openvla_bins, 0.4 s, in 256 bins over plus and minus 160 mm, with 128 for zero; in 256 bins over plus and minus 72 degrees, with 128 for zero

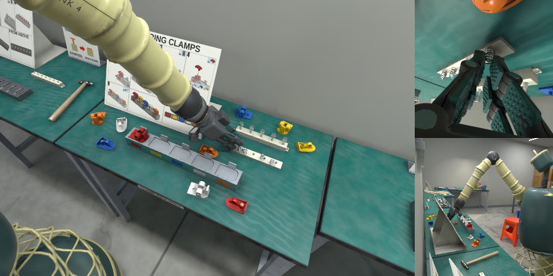R 88 11 763, 63 46 62, -6 -77 64, 10. Base. Camera 637, 1 -64 -77

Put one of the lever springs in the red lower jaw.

128 119 117 128 128 128 14 128 128 128
